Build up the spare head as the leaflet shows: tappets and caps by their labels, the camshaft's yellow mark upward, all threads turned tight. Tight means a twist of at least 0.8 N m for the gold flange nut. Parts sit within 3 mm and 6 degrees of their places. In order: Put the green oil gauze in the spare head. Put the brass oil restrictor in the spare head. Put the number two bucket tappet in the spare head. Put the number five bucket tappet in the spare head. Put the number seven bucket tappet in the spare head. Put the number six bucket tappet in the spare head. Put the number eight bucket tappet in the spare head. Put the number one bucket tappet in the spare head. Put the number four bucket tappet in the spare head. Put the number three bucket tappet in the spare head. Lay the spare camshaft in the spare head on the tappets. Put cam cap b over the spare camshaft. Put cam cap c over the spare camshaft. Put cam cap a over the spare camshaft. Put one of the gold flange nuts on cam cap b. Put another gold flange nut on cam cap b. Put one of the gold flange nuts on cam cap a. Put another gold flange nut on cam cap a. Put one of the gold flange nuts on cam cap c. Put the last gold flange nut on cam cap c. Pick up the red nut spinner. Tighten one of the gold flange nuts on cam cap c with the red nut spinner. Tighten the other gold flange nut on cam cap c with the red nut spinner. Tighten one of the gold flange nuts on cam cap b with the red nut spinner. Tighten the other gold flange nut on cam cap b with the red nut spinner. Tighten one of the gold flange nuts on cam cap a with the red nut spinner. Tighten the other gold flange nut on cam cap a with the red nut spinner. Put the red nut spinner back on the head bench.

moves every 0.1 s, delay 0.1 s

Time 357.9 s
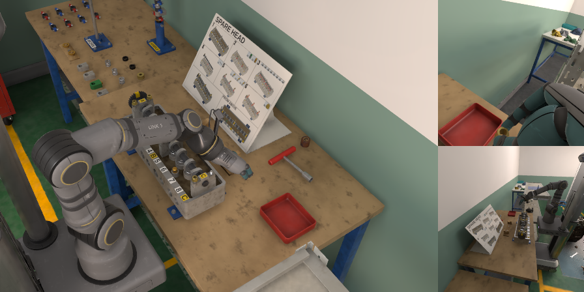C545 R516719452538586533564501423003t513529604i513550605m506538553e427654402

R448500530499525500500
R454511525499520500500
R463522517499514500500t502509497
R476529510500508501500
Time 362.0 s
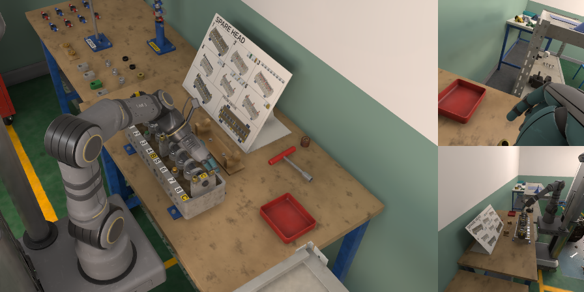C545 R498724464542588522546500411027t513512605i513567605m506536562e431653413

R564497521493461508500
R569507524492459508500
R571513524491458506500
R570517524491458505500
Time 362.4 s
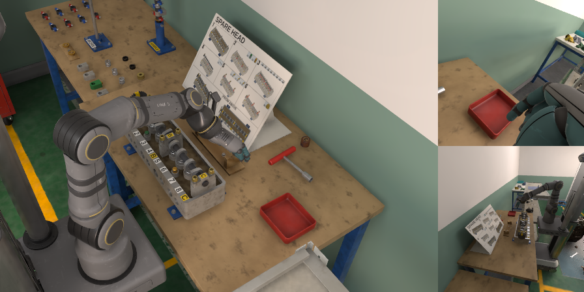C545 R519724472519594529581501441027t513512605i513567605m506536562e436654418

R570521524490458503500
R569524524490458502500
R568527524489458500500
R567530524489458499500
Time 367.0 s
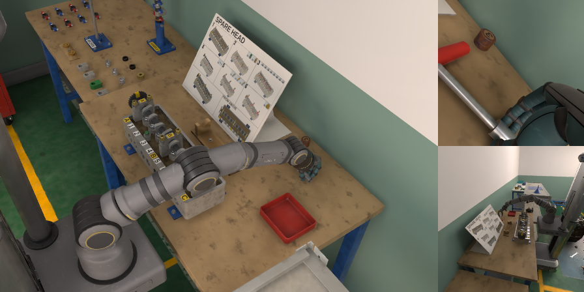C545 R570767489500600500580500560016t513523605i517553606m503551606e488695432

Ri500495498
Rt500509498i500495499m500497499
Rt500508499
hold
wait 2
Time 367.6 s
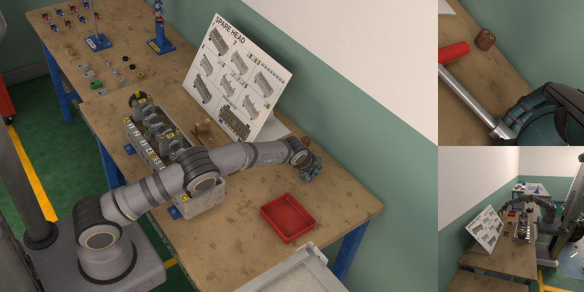C545 R570767489500600500580500560014t513525605i518552605m503552605e488695433

hold
Rt501512496i500491497m500496498
R500499500t502519493i499487495m501493497
R500499499500499500500t502520493
R498498497500496500500i499487495
R495498494500493500500
R491498490500488500500
R488498487500483500500
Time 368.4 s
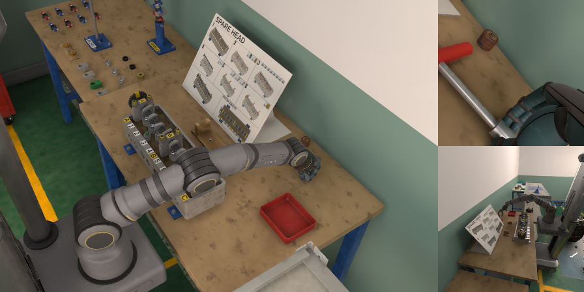C545 R570767489500600500577500564014t514525604i517552605m504551605e488695431

R486499485500480500500
R485500485500480500500
R486500487501482501500
R489501490501486501500
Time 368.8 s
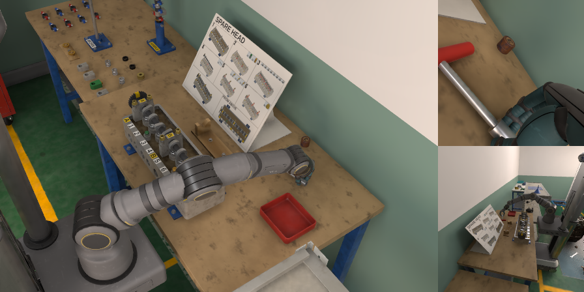C545 R565767484500600499561500579014t514525605i517552605m504551605e489692421

R493501493501491501500
R496500496500495500500
R498500499
hold
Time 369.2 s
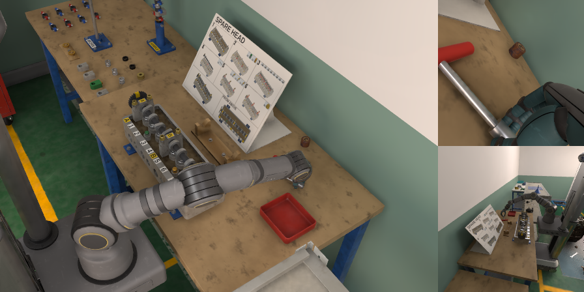C545 R563767482500600500555500584014t514525605i517552605m504551605e490693418

hold
Rt500515495i500490496m500496498
Rt500505499i500497499m500498500
Rt500499500i500501500m500501500
Rt500499500i500501500m500501500
Rt500498500i500502500m500502500
Rt500498500i500502500m500503500
Rt500494500i500506500m500506500
Rt499490500i500510500m500511500
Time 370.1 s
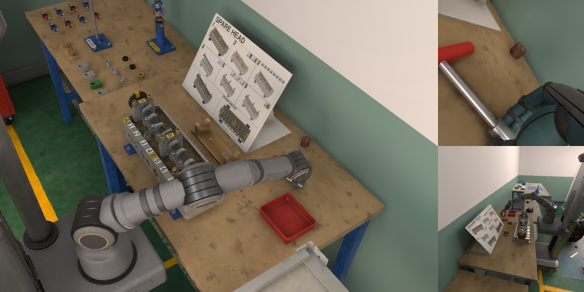C545 R563767482500600500554500584019t514523605i517555605m504554605e490693418

Rt499488500i500513500m500513500
hold
Rm500506500
hold
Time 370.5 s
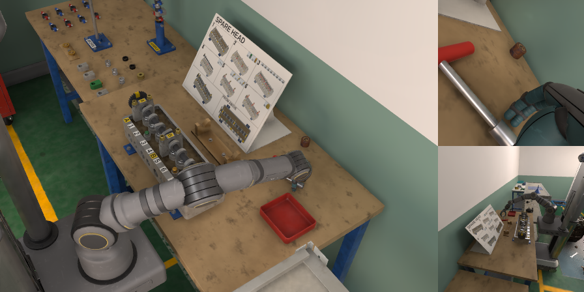C545 R563767482500600500554500584042t513512605i517567606m504566605e490693418

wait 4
R500499500
hold
hold
R500499499
R500497499
R500491499
R500484500500501500500
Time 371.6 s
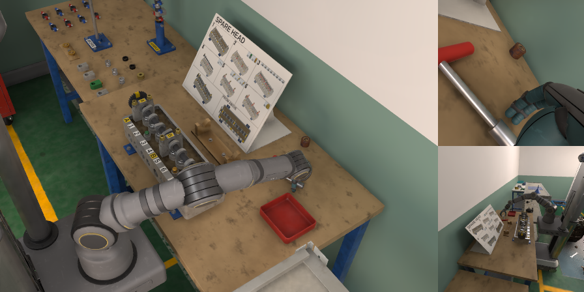C545 R563767482500600500554500584046t513510605i517569605m504569605e490693418

R497479501500509500500
R494478503500518500500
R488481506500529500500
R483484508500537500500
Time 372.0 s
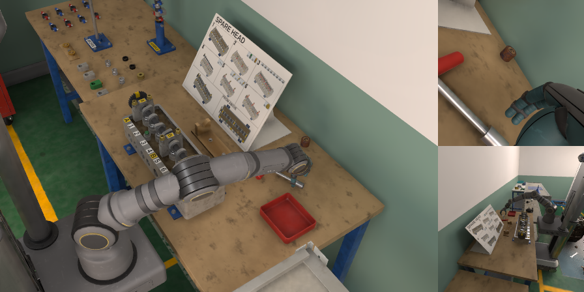C545 R562761483500600500563500578046t513510605i517569605m504569605e487688419

R479488510500542500500
R477489510500544500500
R477491511500544500500
R478491510500542499500
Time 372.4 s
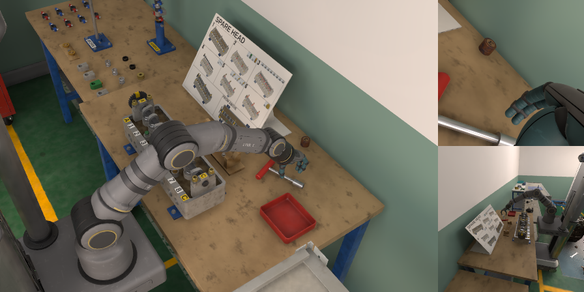C545 R555758486499600500590501543046t513510605i517569605m504569605e476677433

R482493509500536498500
R485494507500529498500
R491497505499518499500
hold
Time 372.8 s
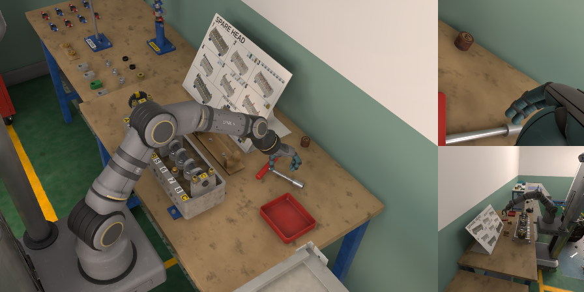C545 R549756489500600501600500507046t513510605i517569605m504569605e463675447

R498500501499504500500
hold
R500500500
hold
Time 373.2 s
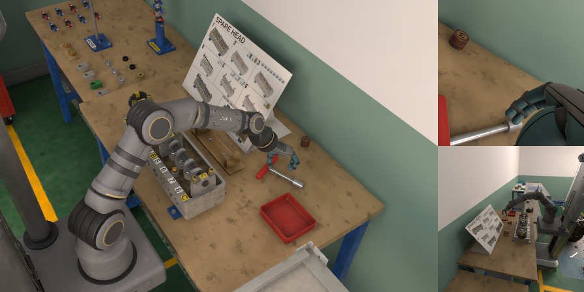C545 R549756489500600500600500501046t513510605i517569605m504569605e461676450

R501499499
R500495499e500495499
R500488499e500488499
R500479500e500479499
R500470500e500472499
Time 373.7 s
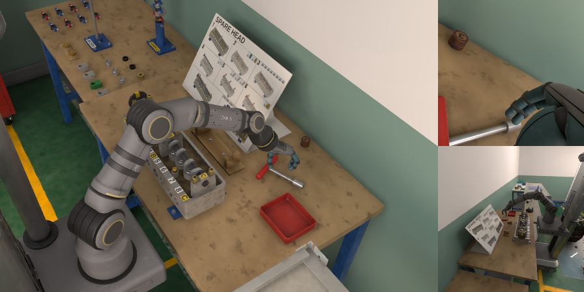C545 R549755489500600500600500501046t513510605i517569605m504569605e461675450

R501465500e499468498
R501464499e499468499
R501467499e499469499
R500469499e499470500
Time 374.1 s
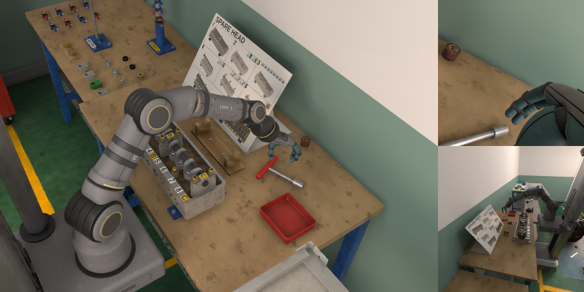C545 R549744489500600500600500501046t513510605i517569605m504569605e461663450

R500471500e500471500
R500471500e500471500
R500475500e501472501
R500482499e501478502
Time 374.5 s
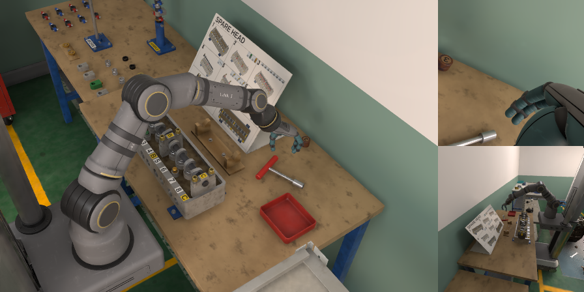C545 R549734489500600500600500501046t513510605i517569605m504569605e461654450

hold
hold
hold
hold
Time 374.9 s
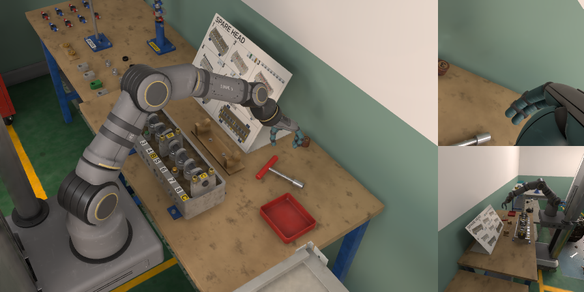C545 R549731489500600500600500501046t513510605i517569605m504569605e461651450

R501491500
R500486500501501500500
R496487502501506500500
R491495505500512500500
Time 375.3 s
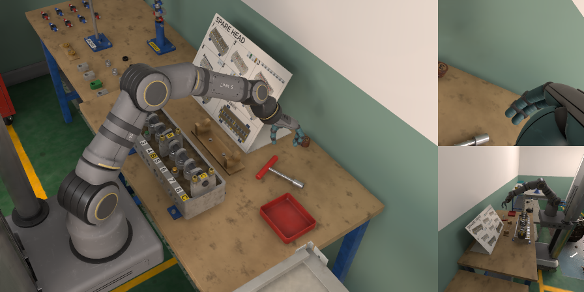C545 R548728489500600500600500500046t513510605i517569605m504569605e460650450

R487507508500518500500
R485515509500521500500
R484521509500523500500
R485523508500524500500
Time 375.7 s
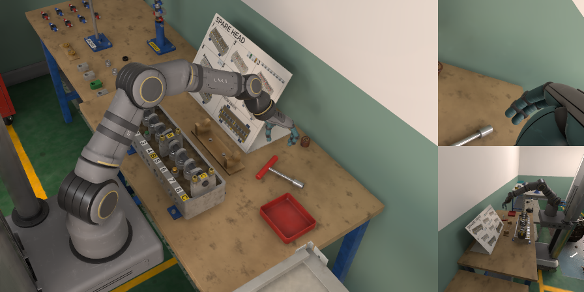C545 R544732492500600500598500479046t513510605i517569605m504569605e457653456

R486525508500524500500
R487526507500524499500
R488527506500523500500
R490526505500522500500
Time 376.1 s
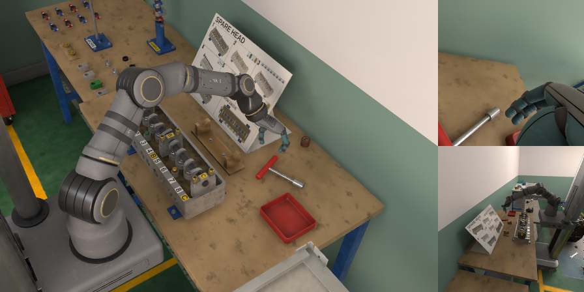C545 R540739494500600501590500457046t513510605i517569605m504569605e456659461

R493524504500517500500
R496520502500513500500
R498513501
hold
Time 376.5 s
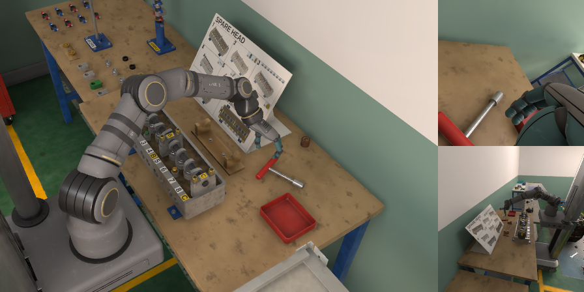C545 R538747496500600500580500440046t513510605i517569605m504569605e457668466

R500503499
hold
hold
hold
R500507499t500504500i501497500m500497500
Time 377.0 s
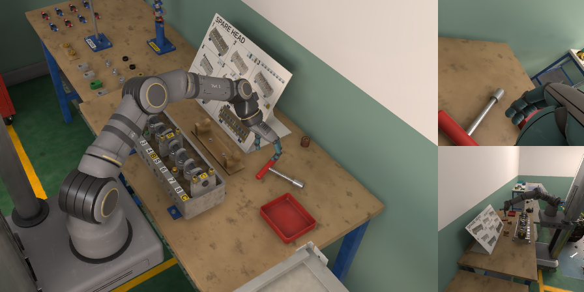C545 R538747496500600501580500440046t513510605i517569605m504569605e458669466

R500515499t500507500i501492500m500491500
R500525499i500490500m500493500
R501531499t500505500i500495500m500495500
R501533499t500504500i500496500m500496500
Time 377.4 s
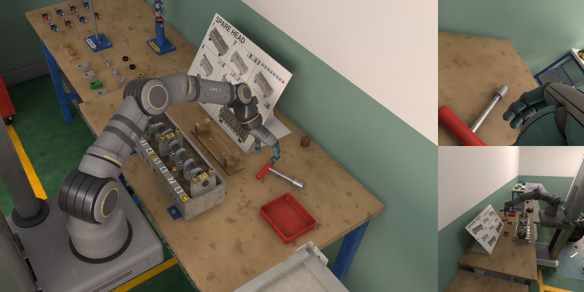C545 R538752496500600500580500440033t513516605i518561606m504562605e458671467

R500532499t500501500m500499500
R500528499t500506499i500495499m500497499
R500523499500500500500t500502500i500499500m500499500
R500519500t500506499i500496499m500498499
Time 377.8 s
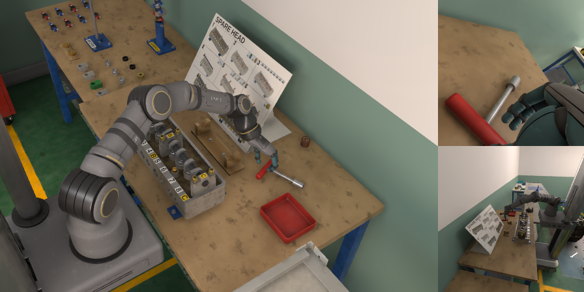C545 R538763496500600500580500440025t513520604i518557605m504559605e460678468

R500516499t499500500i500501500m499500500
hold
R501506499
Rt500499500
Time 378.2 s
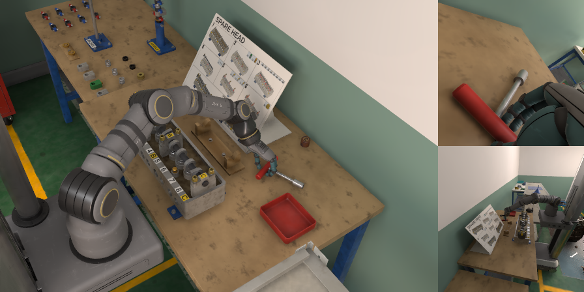C545 R538767496500600500580500440024t513521604i518557605m503558605e460681469

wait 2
R500499499
Rt500502500i500498500m500498500
Rt500504500i500496500m500496500
Rt500504500
Rt500504500i500496500m500496500
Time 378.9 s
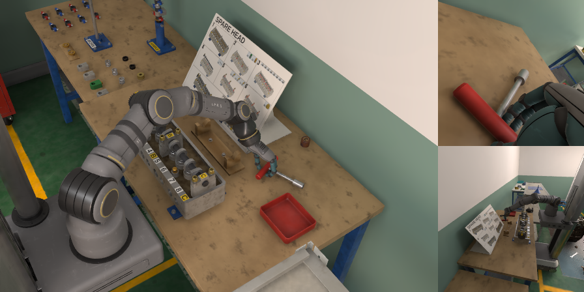C545 R538767496500600500580500440021t513523604i518556605m503556605e460681469

Rt500504500i500501500m500496500
Rt500499500m500495500
Rt500502500i500498500m501500500
Rt501506498i500495499m501499499
Rt501508498
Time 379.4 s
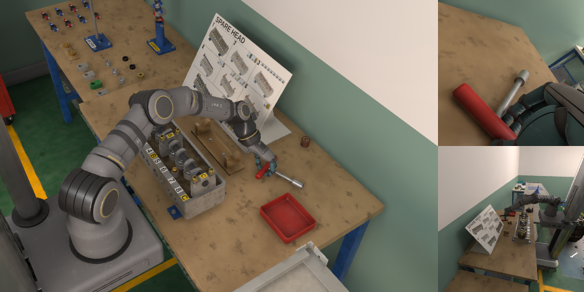C545 R538767496500600500580500440018t513523605i518555605m503553606e460681469

Ri500495499m500498499
Rm500497499
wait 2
Rt501511497i499493498m500496499
Rt502518494i499488496m500494498
Rt502520493i499487495m500493497
R500498500
R500495500502500503500
R499491500504500506500
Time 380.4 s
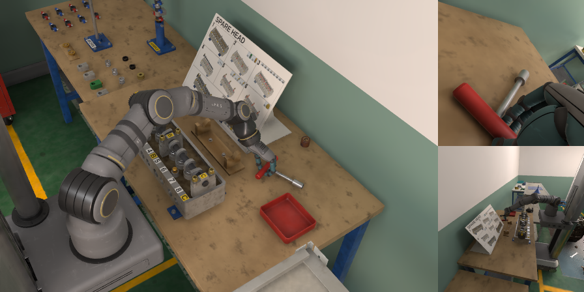C545 R538767496500600500580500440014t513526604i518552605m503553605e460681469

R499486499507500510500
R498481500510500514500
R499476499512500517500
R499474499514500519500
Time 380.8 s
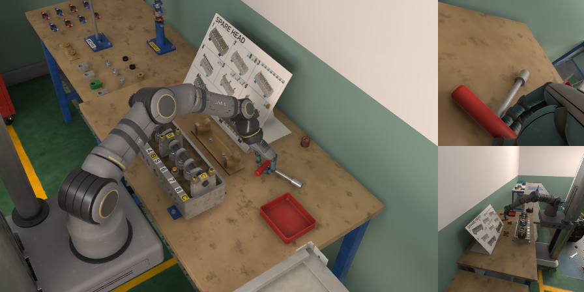C545 R537764496491599506579511440014t513526604i518552605m503553605e463677466

R500474497514500520500
R501474496515500520500
R503475496515500520500
R504476495515500520500
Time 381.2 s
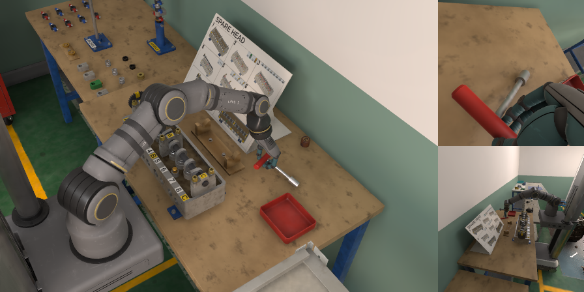C545 R536756496472594521574535443014t513526604i518553605m503553605e470670458

R506477494515500520500
R507478493515500520500
R508480492515500520500
R509482492515500520500
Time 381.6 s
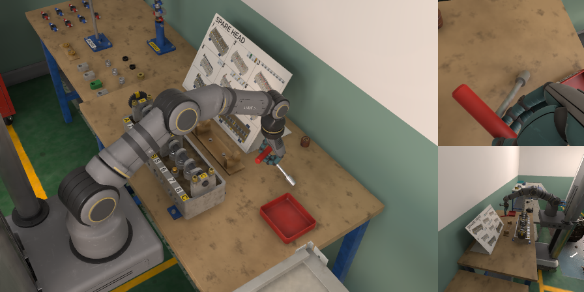C545 R537748495451579537563561452014t513526604i518553605m503553605e479670448

R509485491514500519500
R509487492513500517500
R506491493509500512500
hold
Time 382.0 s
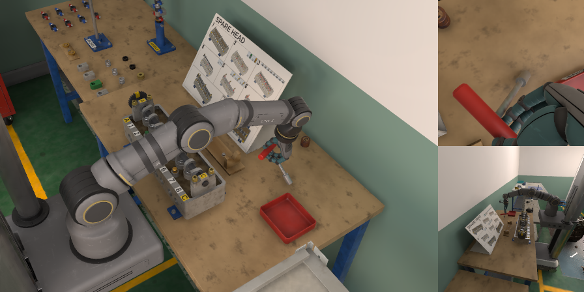C545 R539743493437561548549579463014t513526604i518553605m503553605e486678442

hold
hold
hold
hold
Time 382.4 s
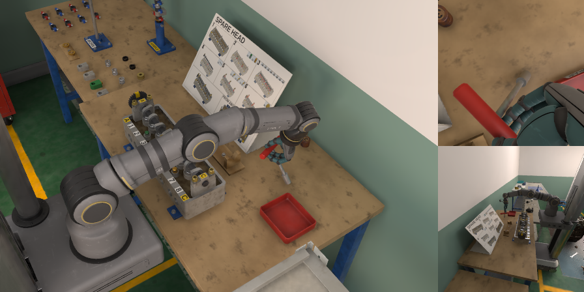C545 R539742492435557550546582465014t513526604i518553605m503553605e487680441

R500491499
R500482498500501500500
R499470493501507501500
R496462485503513502500
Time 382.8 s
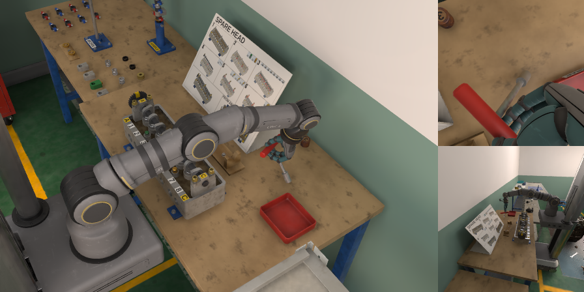C545 R539739492435557550545582465014t513526604i518553605m503553605e487679441

R493457475504518503500
R490455466505521504500
R489457459505523504500
R488459455505524504500
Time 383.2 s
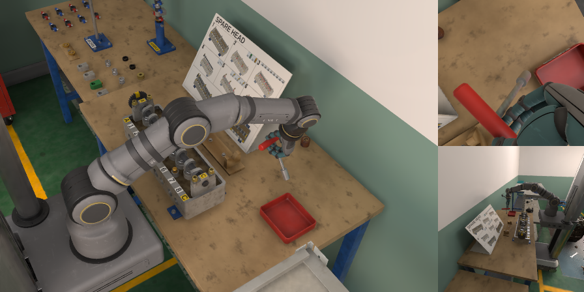C545 R537725484446552566534585460014t513526604i518553605m503553605e480658433

R487461452505524503500
R486463450505524503500
R486465449506523503500
R486467449506523503500
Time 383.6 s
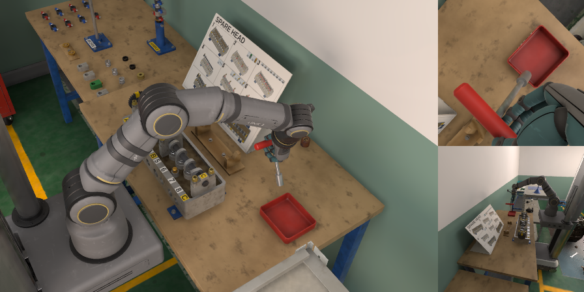C545 R534714471462547580522588458014t513526604i518553605m503553605e472646426

R485468449506523502500
R485468449506524501500
R485469448506524501500
R485470448506523501500t500519493m500494498
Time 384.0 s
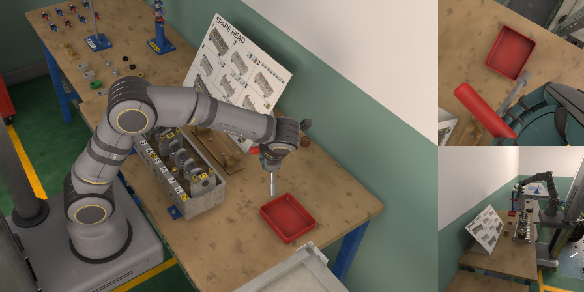C545 R529704456484541590510591460014t513526604i518553605m503553605e459636418

R485472449506523501500
R486473451506522500500
R487478459505519500500
R490483468504514499500
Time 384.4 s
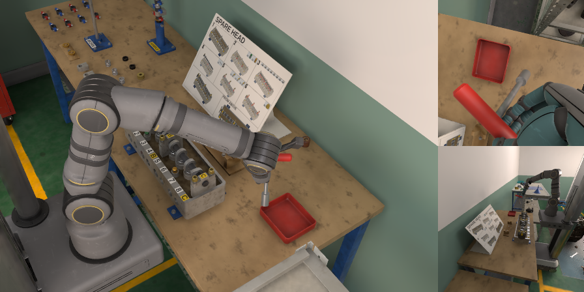C545 R524694438510534594500594466014t512526604i518553605m503553605e443630412

R494490480502509500500
R498494490
hold
hold
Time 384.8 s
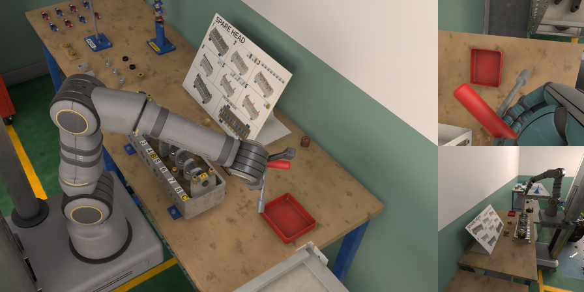C545 R523691433517532593497595468014t512526604i518553605m503553605e439629411

hold
hold
B499503500
B498512500
B495526500
